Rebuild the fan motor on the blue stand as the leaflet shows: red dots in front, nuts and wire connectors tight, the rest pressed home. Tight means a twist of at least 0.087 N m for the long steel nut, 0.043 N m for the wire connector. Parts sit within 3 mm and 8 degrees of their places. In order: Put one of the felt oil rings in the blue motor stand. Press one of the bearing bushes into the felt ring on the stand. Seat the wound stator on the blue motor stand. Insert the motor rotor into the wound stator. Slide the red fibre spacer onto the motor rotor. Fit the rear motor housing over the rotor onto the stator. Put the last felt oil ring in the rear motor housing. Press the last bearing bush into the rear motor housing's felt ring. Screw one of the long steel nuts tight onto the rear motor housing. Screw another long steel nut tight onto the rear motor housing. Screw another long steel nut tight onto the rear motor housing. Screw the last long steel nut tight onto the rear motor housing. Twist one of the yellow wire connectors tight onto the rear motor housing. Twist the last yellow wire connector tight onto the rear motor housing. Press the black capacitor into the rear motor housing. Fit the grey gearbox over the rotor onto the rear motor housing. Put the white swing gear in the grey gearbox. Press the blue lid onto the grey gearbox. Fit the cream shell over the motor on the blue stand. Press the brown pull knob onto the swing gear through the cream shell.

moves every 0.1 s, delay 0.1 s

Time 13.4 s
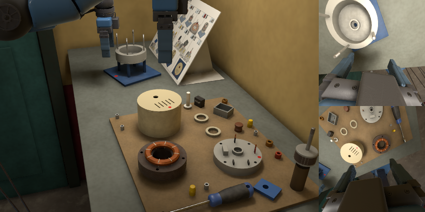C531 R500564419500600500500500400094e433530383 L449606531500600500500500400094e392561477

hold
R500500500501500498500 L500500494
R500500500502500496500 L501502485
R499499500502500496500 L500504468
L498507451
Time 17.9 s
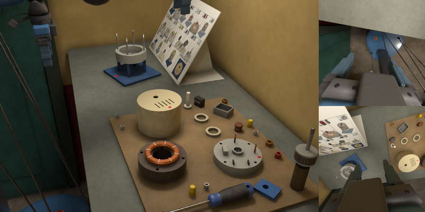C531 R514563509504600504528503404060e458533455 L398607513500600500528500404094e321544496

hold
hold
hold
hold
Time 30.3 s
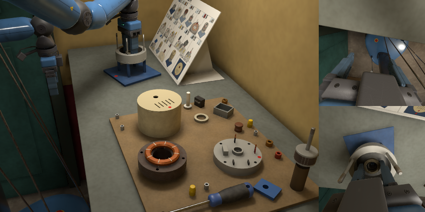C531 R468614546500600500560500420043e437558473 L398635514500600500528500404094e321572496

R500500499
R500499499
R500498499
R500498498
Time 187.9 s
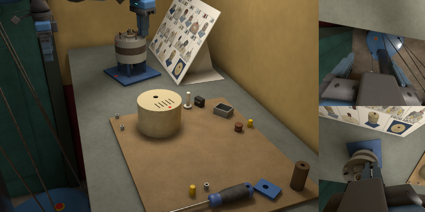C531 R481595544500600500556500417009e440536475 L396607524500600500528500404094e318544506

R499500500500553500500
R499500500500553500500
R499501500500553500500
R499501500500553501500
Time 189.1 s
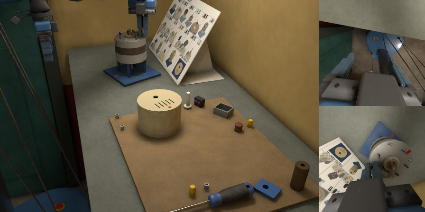C531 R481595544500600500401500512009e441535475 L396607524500600500528500404094e318544506

hold
R500500501500508500500
R500501501500515500500
R500501501500512500500
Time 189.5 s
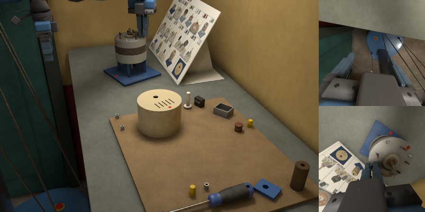C531 R481595544500600500403500526009e441536475 L396607524500600500528500404094e318544506

hold
hold
R500500501500501500514
R500499501500500500507
hold
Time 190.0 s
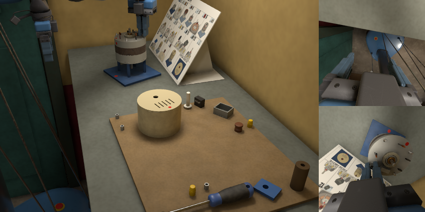C531 R481595544500600500406500533009e441536475 L396607524500600500528500404094e318544506

hold
hold
hold
hold
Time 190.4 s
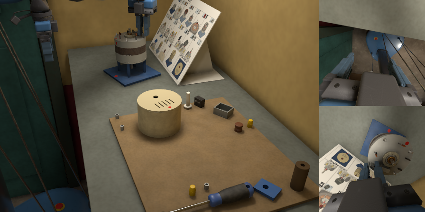C531 R481595544500600500405500533016e441536475 L396607524500600500528500404094e318544506

hold
hold
R501491498
R502482495500499500510
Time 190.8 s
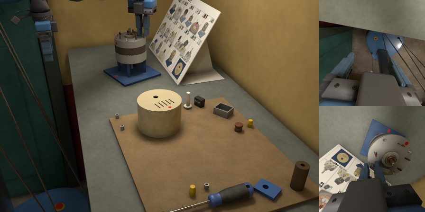C531 R481594544500600500405500533016e441536475 L396607524500600500528500404094e318544506

R508480479500492500500
R515485460500485500500
R520493446500481500500
R522501439500479500500
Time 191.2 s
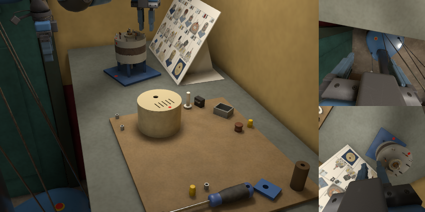C531 R484587535500600500402500521026e441541469 L396607525500600500528500404094e318544506

R520506437499477500500
R518508438499477500500
R517511439499477500500
R517513438499477500500
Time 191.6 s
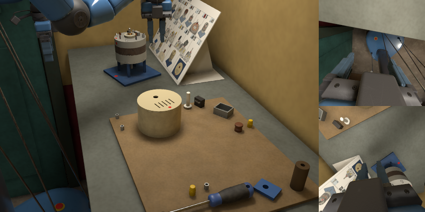C531 R495589505500600501401500484026e440551452 L396607524500600500528500404094e318544506

R516512438499478500500
R515511438499478500500
R516512438499478500500
R516514438500478500500
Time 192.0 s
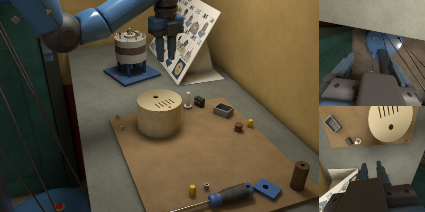C531 R502594478500600500413500451026e438558438 L396607524500600500528500404094e318544506

R515514438500478500500
R515513439499478500500
R514514440499478500500
R513516439499478500500
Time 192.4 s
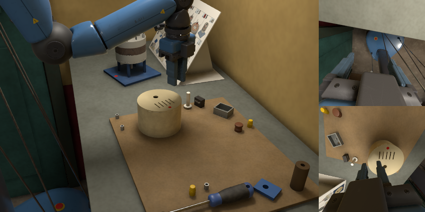C531 R509600451500600501434501425026e436561427 L396607524500600500528500404094e318544506

R513517439499478499500
R513517440499478499500
R513519440499478500500
R514520440499478500500
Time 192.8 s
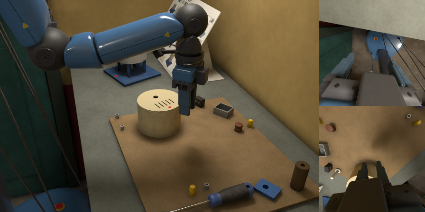C531 R514607428500600501459501409026e436561419 L396607524500600500528500404094e318544506

R513520439500478499500
R512520439500478499500
R510522442499479499500
R508524448499482500500
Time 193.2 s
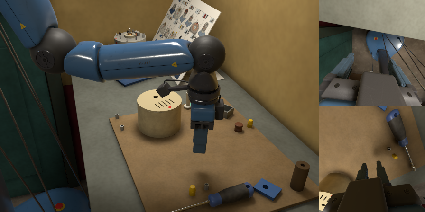C531 R521617398500600501495501400026e441559411 L396607524500600500528500404094e318544506

R505521463499487500500
R504516479499492499500
R502509492
hold
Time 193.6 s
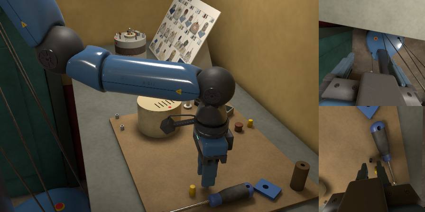C531 R523626384500600501513501401026e446556405 L396607524500600500528500404094e318544506

hold
hold
R502507503499499500500
R503513505499498500500
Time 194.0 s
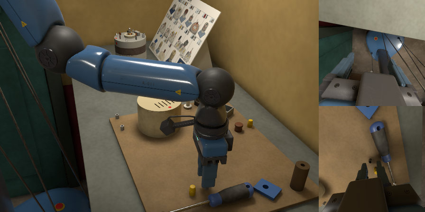C531 R523626384500600500513500401026e446556405 L396607524500600500528500404094e318544506

R503513504
R502509502500499500474
R500504501
hold
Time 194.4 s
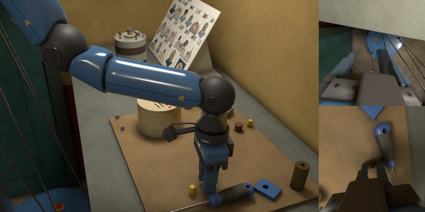C531 R524631385500600500515500401025e448555405 L396607524500600500528500404094e318544506

hold
hold
hold
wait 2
R500492503500499500500
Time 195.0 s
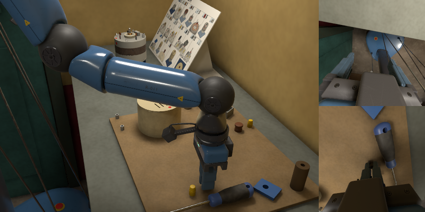C531 R524631385500600500515500401009e448555405 L396607524500600500528500404094e318544506

R500483508500495500500
R499476523500484500500
R498472540500474500500
R498473551500468500500
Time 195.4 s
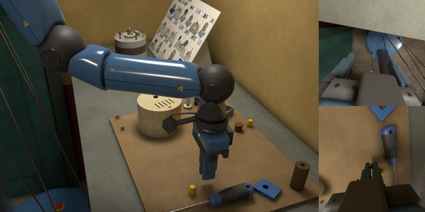C531 R524625390500600500526500404009e446557408 L396607524500600500528500404094e318544506

R497477555500465501500
R495479556500463501500
R494479556501463501500
R493480555501464501500
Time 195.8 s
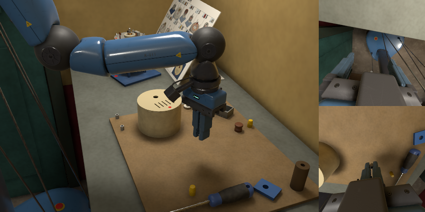C531 R522614414500600499571499430009e442559416 L396607525500600500528500404094e318544506

R491482556500464500500
R489483556500463500500
R487483556501463501500
R485484556501464501500
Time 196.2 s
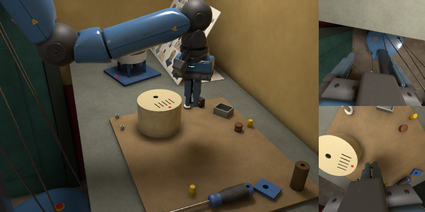C531 R518606438501600499598499478009e440560423 L396607524500600500528500404094e318544506

R482485556500464501500
R481485555500464500500
R481484555501464500500
R480485555501464501500
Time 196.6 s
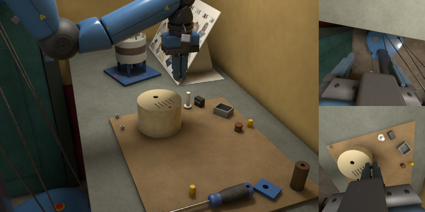C531 R511600460500600499596500527009e439559431 L396607524500600500528500404094e318544506

R478486555500464501500
R476486555501464500500
R474486555501465499500
R472485553502465498500
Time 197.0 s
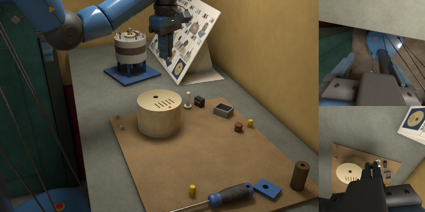C531 R499592488500600499562500579009e439557441 L396607524500600500528500404094e318544506

R469486551502464499500
R468488550501464500500
R467490549499464500500
R466492549499464501500
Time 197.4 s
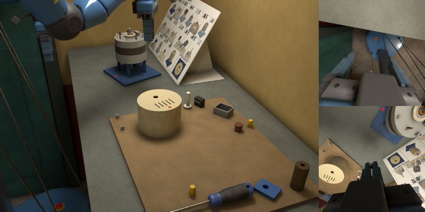C531 R486586511502600501511498599009e436554452 L396607524500600500528500404094e318544506

R465494548499465502500
R464495548499465501500
R463497547499464500500
R464503543500466500500
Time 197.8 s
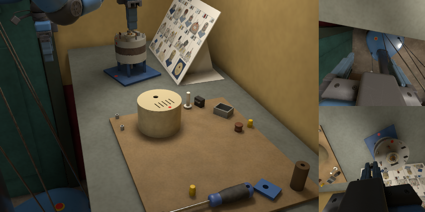C531 R470584532500600499457501590009e433547465 L396607524500600500528500404094e318544506

R467509536501470501500
R477514523501479501500
R489515511501489500500
R497510503501496500500
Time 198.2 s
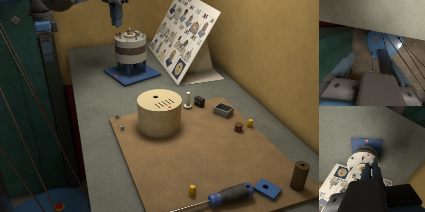C531 R456586547500600499424501565009e428542474 L396607525500600500528500404094e318544506

hold
hold
hold
hold
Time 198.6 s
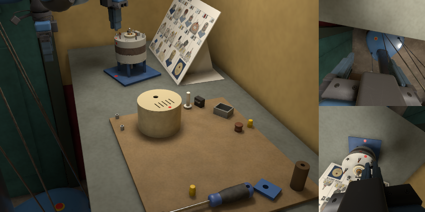C531 R455590548500600500420500560009e427542474 L396607524500600500528500404094e318544506

R501501500
R501503500
R501504499
R501505499
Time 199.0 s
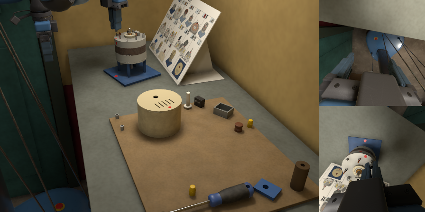C531 R455590548500600500420500560009e428542474 L396607524500600500528500404094e318544506

R501505500
R500505500
R500506500
R500508500
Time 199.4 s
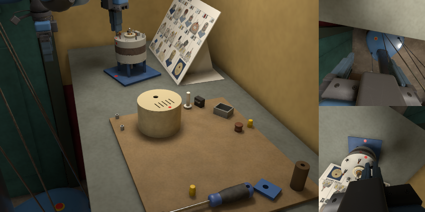C531 R455592548500600500420500560009e428542474 L396607524500600500528500404094e318544506

R501500501
R500500500
hold
hold
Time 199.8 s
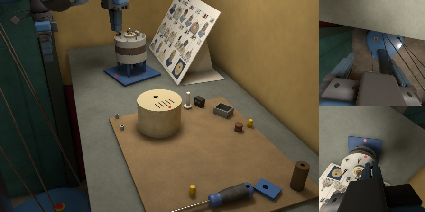C531 R456592549500600500420500560009e428542474 L396607524500600500528500404094e318544506

hold
hold
hold
R499499499
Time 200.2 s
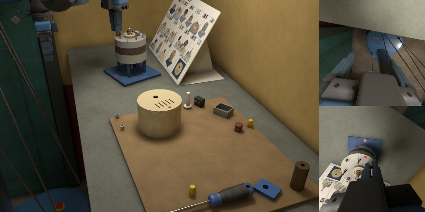C531 R455592548500600500420500560009e428542474 L396607524500600500528500404094e318544506

R499497499
R499497499
R498499499
R498502499
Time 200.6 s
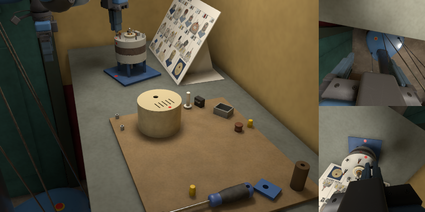C531 R455591548500600500420500560009e427543474 L396607524500600500528500404094e318544506

R499504499
R499506500
R500507500
R500509500
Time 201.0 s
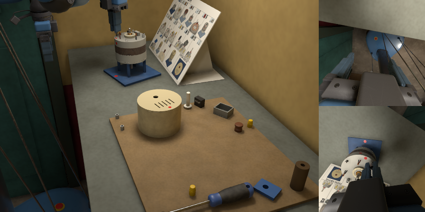C531 R455592548500600500420501560009e427543474 L396607524500600500528500404094e318544506

R500500500
hold
hold
hold
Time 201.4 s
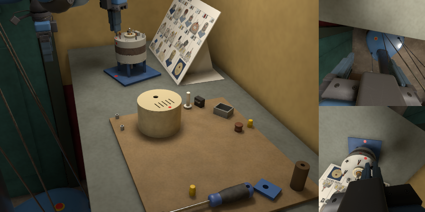C531 R455592548500600500420500560009e427543474 L396607524500600500528500404094e318544506

hold
hold
R500499499
R500498500
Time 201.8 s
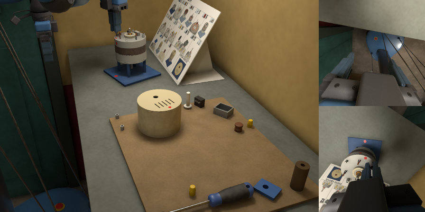C531 R455592548500600500420500560009e427543474 L396607524500600500528500404094e318544506

R500497500
R501498500
R501501500
R500503500
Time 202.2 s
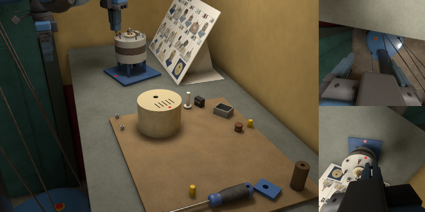C531 R455591548500600500420500560009e427543474 L396607525500600500528500404094e318544506

R499504500
R499505500
R499506500
hold
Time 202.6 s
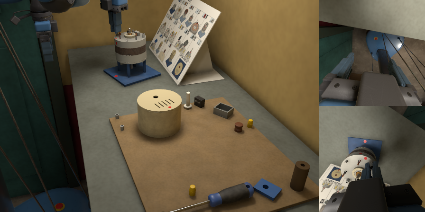C531 R455593548500600500420500560009e427543474 L396607524500600500528500404094e318544506

R499501499501500501500
hold
hold
R499500500500522500500
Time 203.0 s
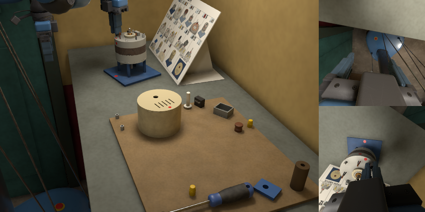C531 R455594548500600500420500560009e427543473 L396607524500600500528500404094e318544506

R499500500500545500500
R499500500500553501500
R499500500500553501500
R499501500500553501500
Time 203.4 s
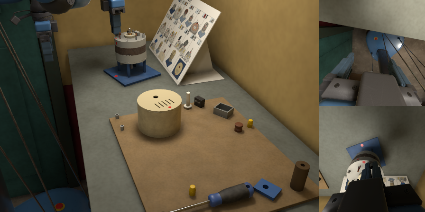C531 R455594548500600501463499593009e427543473 L396607524500600500528500404094e318544506

R499501499500554500500
R499501500500554501500
R500501500500554501500
R500501500499553501500
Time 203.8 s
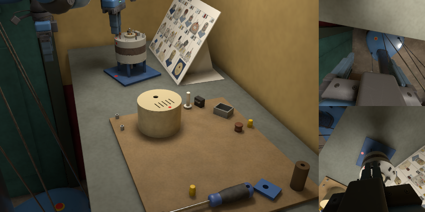C531 R455594548500600501542499591009e427543473 L396607524500600500528500404094e318544506

R500501500499553501500
R500501500500554500500
R500501499500554500500
R500500499500553500500
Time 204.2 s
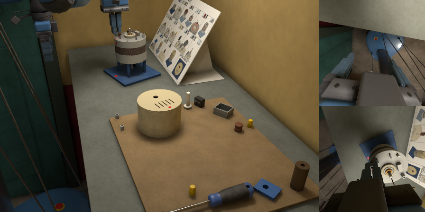C531 R455594548500600500595500530009e427543473 L396607524500600500528500404094e318544506

R500500499500553501500
R500500499500554501500
R500500499500554500500
R500500499500553500500
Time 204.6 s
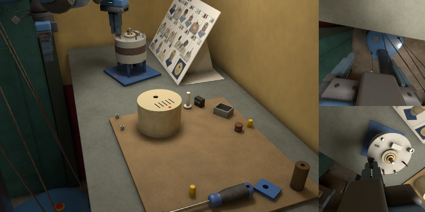C531 R455594548500600501587501451009e427543473 L396607525500600500528500404094e318544506

R499500499500553501500
R499500499500554501500
R500500499499554501500
R500500499499554501500
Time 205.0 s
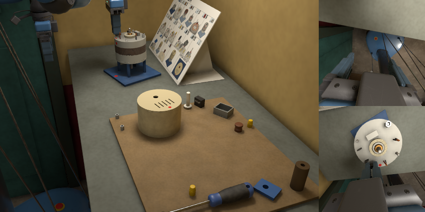C531 R455594548500600501534501406009e427543473 L396607525500600500528500404094e318544506

R500500499500553500500
R499500499500553500500
R499500500500554500500
R499500500500554500500
